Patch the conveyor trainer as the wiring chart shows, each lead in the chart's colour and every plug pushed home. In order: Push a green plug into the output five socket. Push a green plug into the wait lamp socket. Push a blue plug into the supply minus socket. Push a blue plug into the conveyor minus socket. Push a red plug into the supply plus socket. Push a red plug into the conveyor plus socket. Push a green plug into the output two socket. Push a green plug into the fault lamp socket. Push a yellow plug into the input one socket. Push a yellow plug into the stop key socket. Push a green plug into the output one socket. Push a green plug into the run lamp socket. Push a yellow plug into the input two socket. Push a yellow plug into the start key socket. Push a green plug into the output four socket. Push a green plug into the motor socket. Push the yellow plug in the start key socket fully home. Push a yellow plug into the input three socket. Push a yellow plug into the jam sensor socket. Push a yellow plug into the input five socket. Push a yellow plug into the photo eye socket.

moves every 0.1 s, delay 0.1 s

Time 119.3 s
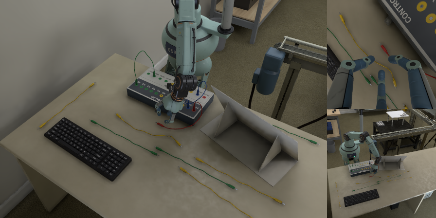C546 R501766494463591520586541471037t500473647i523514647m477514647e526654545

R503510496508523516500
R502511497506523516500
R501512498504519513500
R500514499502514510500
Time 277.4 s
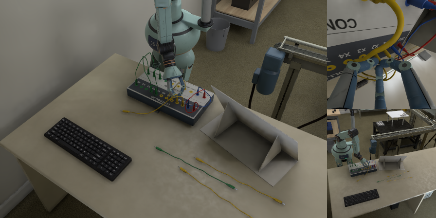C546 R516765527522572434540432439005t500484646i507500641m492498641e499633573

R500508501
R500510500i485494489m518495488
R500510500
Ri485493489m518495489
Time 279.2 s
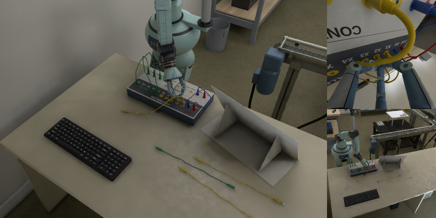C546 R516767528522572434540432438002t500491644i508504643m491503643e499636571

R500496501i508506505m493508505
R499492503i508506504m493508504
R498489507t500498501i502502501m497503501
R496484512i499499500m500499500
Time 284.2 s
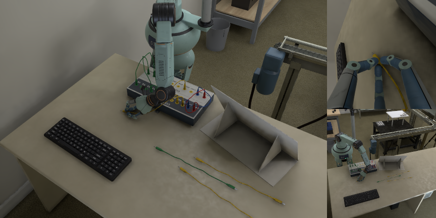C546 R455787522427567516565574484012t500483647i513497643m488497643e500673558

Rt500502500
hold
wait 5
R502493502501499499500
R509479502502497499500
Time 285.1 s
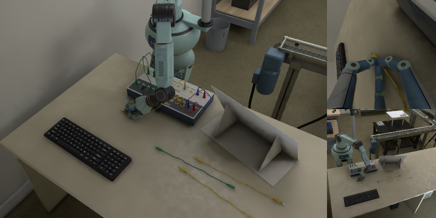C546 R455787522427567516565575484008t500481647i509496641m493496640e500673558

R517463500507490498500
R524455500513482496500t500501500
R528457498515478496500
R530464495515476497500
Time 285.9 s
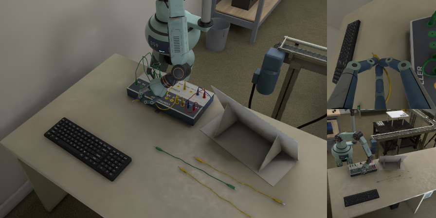C546 R475760519427569500562566542006t500483647i508497641m493498641e512645566

R529481493515476500500
R528483493514476500500
R529483493514476501500
R528483493514475501500
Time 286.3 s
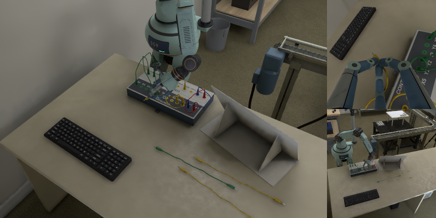C546 R487751516429570490541552575006t500483647i508497641m493498641e518638571

R527484494514476502500
R527483493514475503500
R527484494513475503500
R527484495513476504500
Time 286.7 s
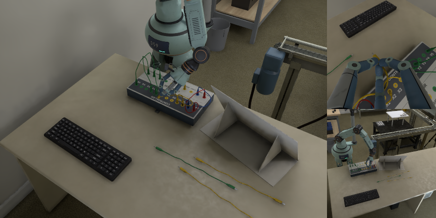C546 R500744513433571479507535594006t500483647i508497641m493498641e524632576

R527484497513476505500
R528485498513475505500
R527487502513476505500
R526488507513476506500
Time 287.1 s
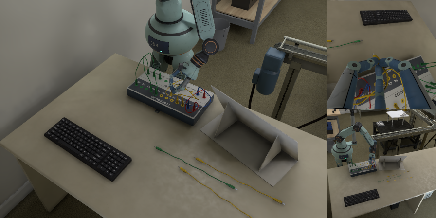C546 R512737511438571469470515594006t500483647i508497641m493498641e528627581

R526491511514476507500
R524494515514477508500
R521496519514478508500
R518498522515478508500
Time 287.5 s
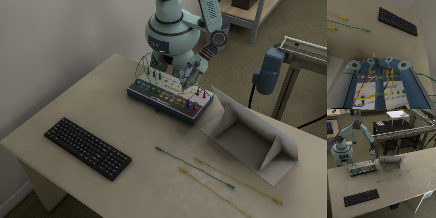C546 R525733516443572461435489575006t500483647i508497641m493498641e532621588

R515501524515478509500
R514502526515478509500
R512504527515478510500
R511505528516478510500
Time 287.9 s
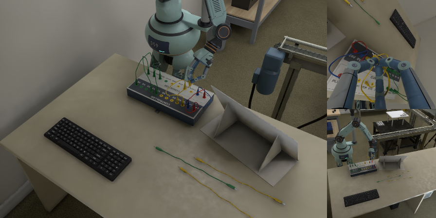C546 R531733525446573459419468549006t500483647i508497641m493498641e535618592

R510507529516479510500
R510508529515479510500
R509511529515479510500
R508514528516479511500
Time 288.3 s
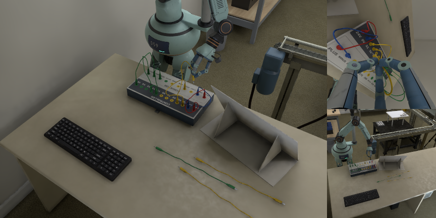C546 R536736539448574458416445507006t500483647i508497641m493498641e539616597

R506523524517480512500
R503531518517482512500
R499536507515487510500
R495536498512492507500
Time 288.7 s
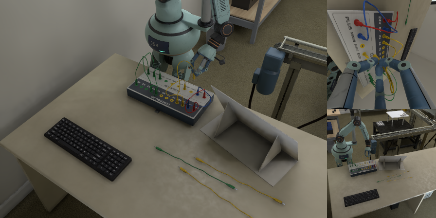C546 R538746548447575460429435473006t500483647i508497641m493498641e545620595

R494530495507497504500
R496520496502499501500
R499510499
R500503500
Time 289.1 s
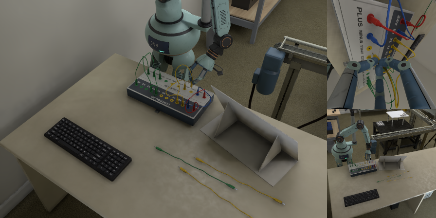C546 R536759547444575465436434460006t500483647i508497641m493498641e549631587

hold
hold
R499500500500500499500
R499502500500500497500
R499503499500500495500
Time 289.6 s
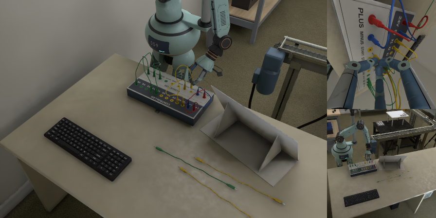C546 R536759547445575465436434460006t500483647i508497641m493498641e549631587

R499504499500500493500
R498504499500500494500
R499504500500500497500
R500504500
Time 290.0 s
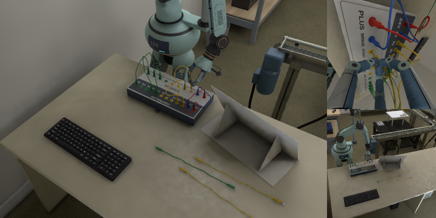C546 R536761547451580465431440460006t500483647i508497641m493498641e546629587

R500504500
R500503500
R500503500
R500503500
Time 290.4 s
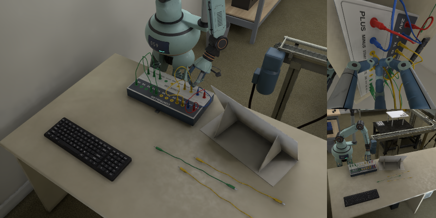C546 R536763547452580465430440460006t500483647i508497641m493498641e546630586

R501504500
R501504500
R501504500
R501505500
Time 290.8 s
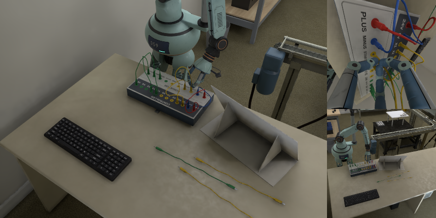C546 R536764547452580465430440461005t500483647i508498641m493499641e547632585

R500500500m515496490
hold
hold
R500499500
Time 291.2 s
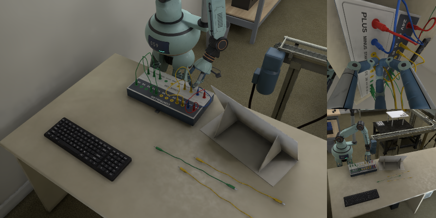C546 R536764547452580465430440460006t500483647i508498641m493498641e547632585

hold
hold
hold
R500502501
R500504501
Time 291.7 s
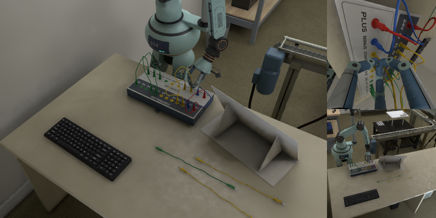C546 R536764547452580465430440461006t500483647i508498641m493498641e547632585

R500505501
R501505500
R501507500
R500508500
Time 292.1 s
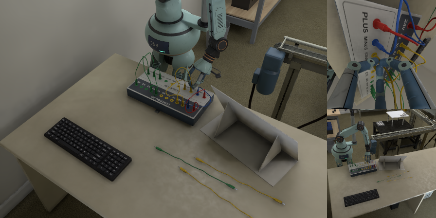C546 R536765547451580464430440461005t500484647i508499642m493500641e547632585

R500508500
R500508500
hold
Rm515494490
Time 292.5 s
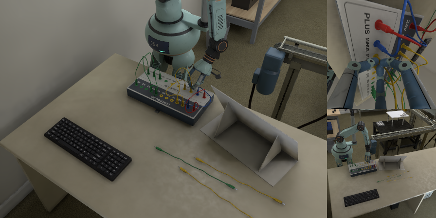C546 R536766547451580464430440461005t500484647i508500642m493500641e548634584

Ri484495490
hold
Rt500496499i511511505m488511506
R499503499i514513506m486513507
R499501499t500496500i515514507m484515508
R499498500i508508503m492506503
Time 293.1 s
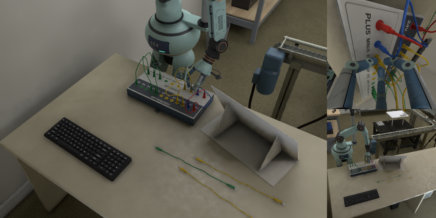C546 R536767547452580465430440461022t500480646i517509646m484509646e548634584

R500497501i499501500m500500499
R501496500i496498499m502497499
R502494501i496497499m502498499
R504491502
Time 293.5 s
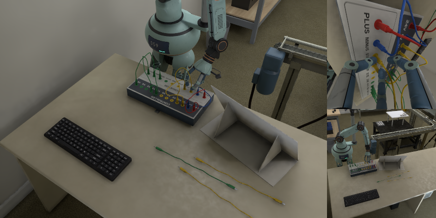C546 R536765547452580465430440460027t500479647i519511647m481511647e547632585

R506487504
R509480507
R509475506499501499500
R500476496497504496500
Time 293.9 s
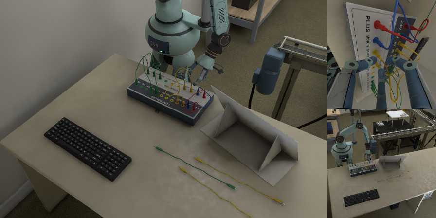C546 R539758549452580464430440461026t500479647i518511647m481511647e547628589

R490476483495508491500
R483475474492512486500
R479475469490514482500
R477480465490516480500m501500500
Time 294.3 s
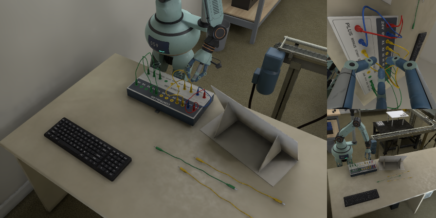C546 R535748541460584463417450476026t500479647i518511647m481510647e538619592

R476486463490517479500
R476491463491516479500
R475494463491515479500
R474497463492515478500
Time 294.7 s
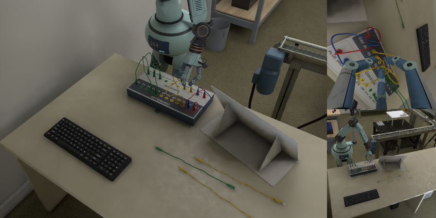C546 R523742523480588457402481507026t500479647i518510647m482510647e519613592

R474499463493515478500
R475499462494515477500
R474500461495514476500
R472500459495513476500
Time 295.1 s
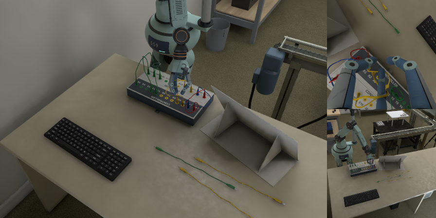C546 R513742507501588452406517529026t500479647i518510647m482510647e506617587

R471501457496512476500
R469505454497511475500
R467512453499509475500m510501499
R466523455501507476500m518500498
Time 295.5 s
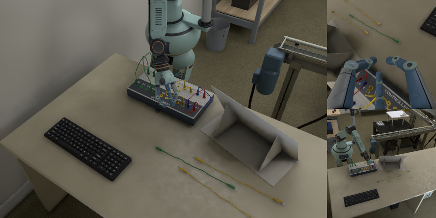C546 R503743490520582446422547542031t500479647i518510647m474511648e496624580

R473538463504504477500m505499499
R480546471504503480500
R485550478504502483500m498499500
R489546483503501488500
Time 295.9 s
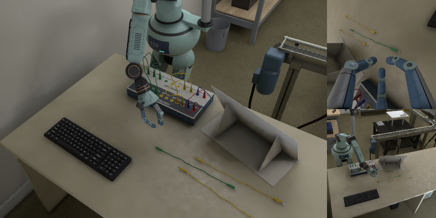C546 R492760476542575449444565550025t500479647i518510647m483510647e482648568

R492537487501500493500m499500500
R495528491
R498518494
R500509497
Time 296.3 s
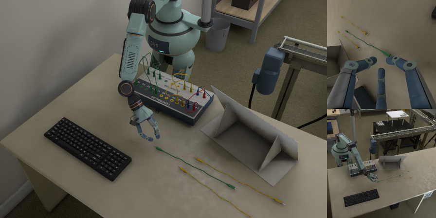C546 R488774471549572451450569552025t500479647i518510647m482510647e477670563

hold
hold
R501503496500496500500
R503506491500491500500
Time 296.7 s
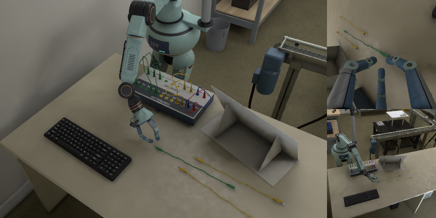C546 R489775470549572451449569551025t500479647i518510647m482510647e477673563

R505510487500487499500
R507511486499486499500
R509513488499491500500
R511513491500496500500
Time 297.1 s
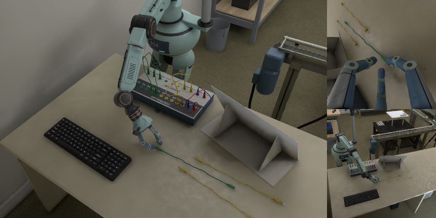C546 R492781464557572461441569541025t500479647i518510647m482510647e478695562

R507511495
R502511498
R500509499
R500510500
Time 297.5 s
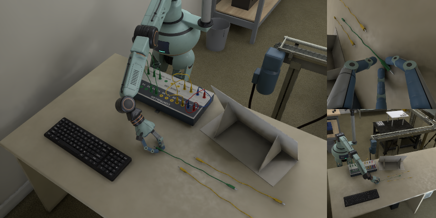C546 R493784463558572462440569540024t500479647i517508646m482508646e480703563

R501511500m500503501
R502511500500500500500i502506502
Ri504507503m499506502
R503510501i505509504m500510503
